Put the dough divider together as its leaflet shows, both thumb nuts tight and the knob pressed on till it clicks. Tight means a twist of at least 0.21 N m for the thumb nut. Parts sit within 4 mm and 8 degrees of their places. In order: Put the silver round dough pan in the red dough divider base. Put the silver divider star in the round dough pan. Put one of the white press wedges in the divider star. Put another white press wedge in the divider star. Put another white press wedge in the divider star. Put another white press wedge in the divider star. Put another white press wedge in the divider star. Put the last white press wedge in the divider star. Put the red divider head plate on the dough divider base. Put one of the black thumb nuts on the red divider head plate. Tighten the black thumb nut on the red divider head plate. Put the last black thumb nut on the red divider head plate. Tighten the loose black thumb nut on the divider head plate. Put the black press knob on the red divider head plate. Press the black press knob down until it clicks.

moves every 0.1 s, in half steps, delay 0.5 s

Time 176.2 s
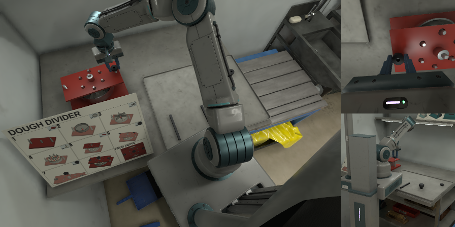C564 R439675390500600500408500460029e517582366

hold
R502500501
R502502501
R502504501
R500508500
R500508500
R500508500
R502506501
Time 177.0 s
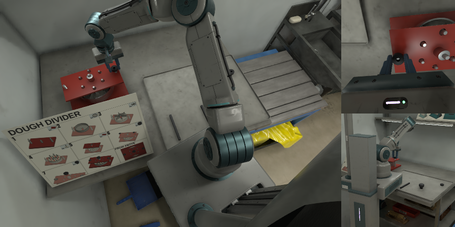C564 R439676391500600500408500460029e517582367

R502506501
R500506500
R500506500
hold
R499506502
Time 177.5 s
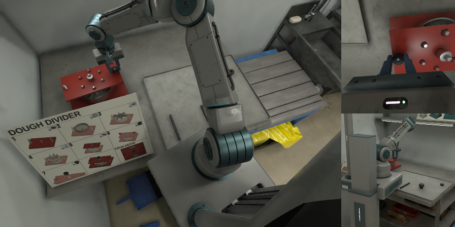C564 R439677391500600500408500460029e516583367

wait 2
R499506502500534500500
R499506502500570500500
R499506502500588500500
R499508502500590500500e484488488
R499508502500590500500
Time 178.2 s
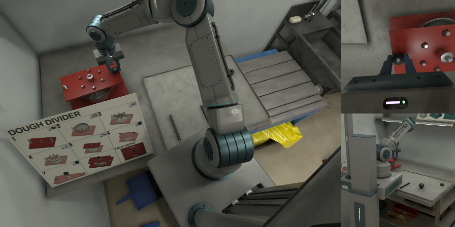C564 R439678390500600500408500460029e516583367

R498508503500590500500
R499508502500590500500
R499508502500592500500
R499506502500592500500
R499506502500590500500
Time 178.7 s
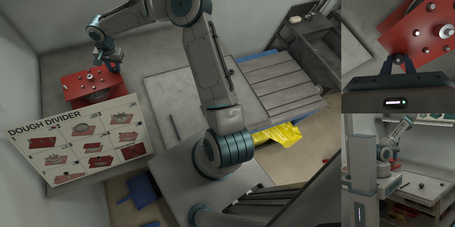C564 R439678390500600500402500520029e513580364

R499506502499590502500
R499506502499590502500
R500506500500592500500e483492485
R500506500500592500500
R500506500500590500500
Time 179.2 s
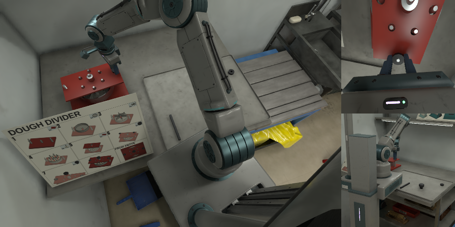C564 R439678390500600500452500588029e508575358

R499506502500590500500
R500506500500590500500
R500504500500592500500
R500504500500592500500
R500504500500584500500
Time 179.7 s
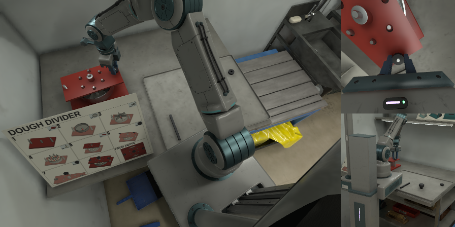C564 R439678390499600501528500596029e504572354

R498504499500556500500
hold
hold
hold
R498504499500538500500
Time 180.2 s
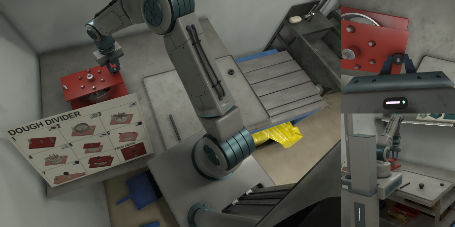C564 R438678390500600501584500555029e499570349

R500504500500578500500
R500504500500600500500
R500504500500600500500
R500504500500600500500
R500504500500600500500e481500481
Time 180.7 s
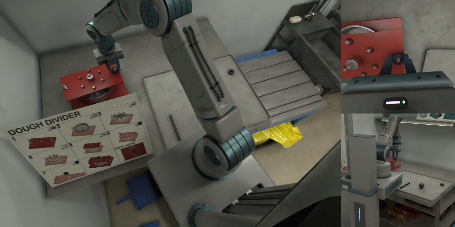C564 R438678390500600501595500532029e497569347

R500504497500602500500
R500504497500602500500
R498502499500602500500
R498502499500600500500
R498502499500600500500
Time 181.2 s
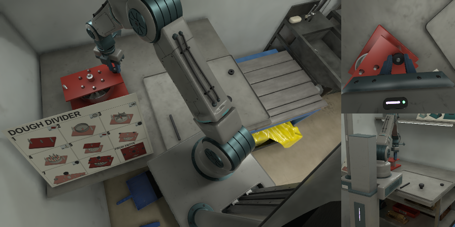C564 R438678390501600501590500457029e492568342

R498502499500594500500
R498502499500562500500
R497502500500526500500
hold
hold
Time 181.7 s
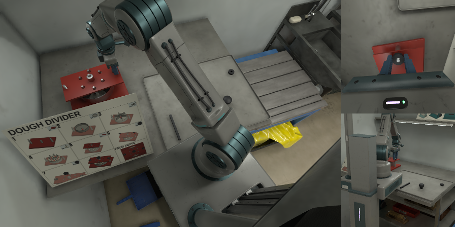C564 R438678391501600500524500403029e487568337

R497500500500500500517
hold
R497500500
R500500500500492500500
R500500500500456500500
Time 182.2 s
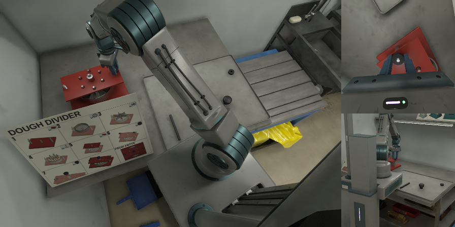C564 R439678391501600500488500401029e483569333

R500500500500416500500
R500500500499392502500
R502500501499388502500
R502498501500388500500e532498531
R500498500500388500500
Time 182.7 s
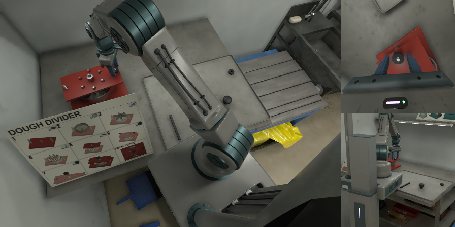C564 R438678391501600500499500400046e484569334

R500498500500388500500
R500500500500390500500
R500500500500390500500
R502500501500388500500
R502500501500388500500
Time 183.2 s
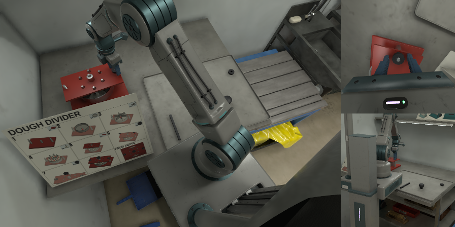C564 R438678390501600500576500435046e489568339

R500502500500388500500
R500502500500390500500
R500500500500390500500e527512530
R500498500500388500500
R500498500500388500500
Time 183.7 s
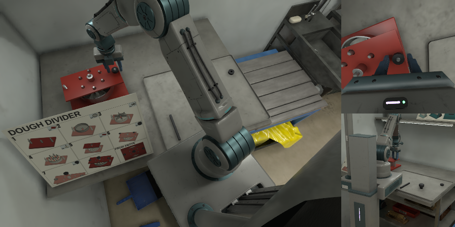C564 R438678390500600501596500527046e496569346

R501500498500388500500
R501502498500390500500
R501502498500390500500
R500502500501388498500
R500500500500388500500e524522528
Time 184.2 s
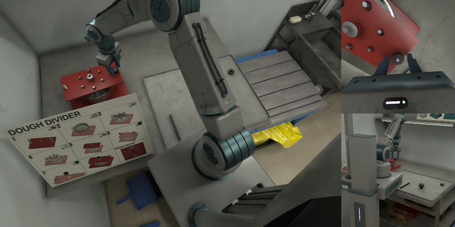C564 R439678390499600500522500598046e504572354

R500500500500388500500
R500498503500390500500
R500498500500396500500
R498498499500432500500
R500500500500472500500
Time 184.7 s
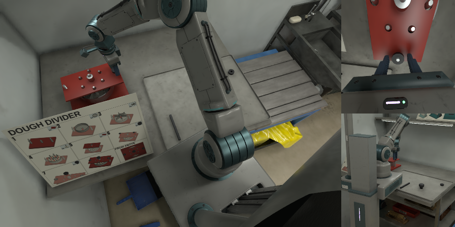C564 R439678390500600500431500572046e510576360

R500500500
R500500500500500500497
R500500500500502500497
R500500500500502500460
R500500500500500500460
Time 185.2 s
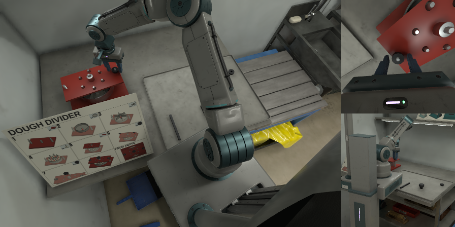C564 R439678391500600499401500511046e513580364

R500500500500500500490
R500500500500500500490
R500500500500500500490
hold
hold
